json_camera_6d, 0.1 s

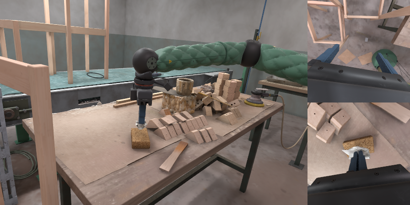R -44 62 736, -8 95 31, 15 31 -94, 2. L -259 92 215, -8 95 31, 71 -16 69, 110. Camera 1125, 8 -95 -31
{"right": {"position": [-0.044, 0.062, 0.736], "rotation": [0.985, 0.029, 0.172, 0.154, 0.315, -0.937], "gripper": 0.002}, "left": {"position": [-0.259, 0.092, 0.215], "rotation": [-0.701, -0.273, 0.659, 0.708, -0.161, 0.687], "gripper": 0.110}}

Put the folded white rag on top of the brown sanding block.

{"right": {"position": [-0.046, 0.081, 0.737], "rotation": [0.986, 0.029, 0.165, 0.147, 0.314, -0.938], "gripper": 0.000}, "left": {"position": [-0.259, 0.092, 0.215], "rotation": [-0.701, -0.272, 0.659, 0.709, -0.162, 0.687], "gripper": 0.110}}
